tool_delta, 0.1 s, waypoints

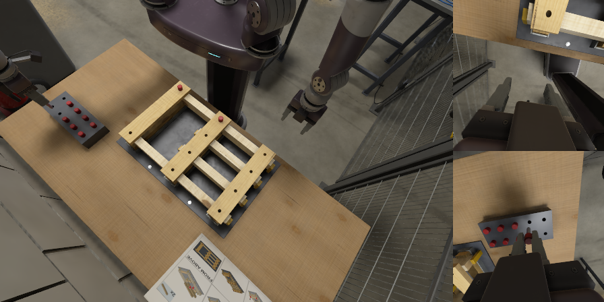R -573 626 403, 0 100 -1, -77 1 64, 16. L 276 612 339, 0 100 0, -78 0 63, 69. Base. Camera 768, 7 93 35, 100 -7 0

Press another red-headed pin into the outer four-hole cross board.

R500502500500500500484 L500502499500500500500 B509515523
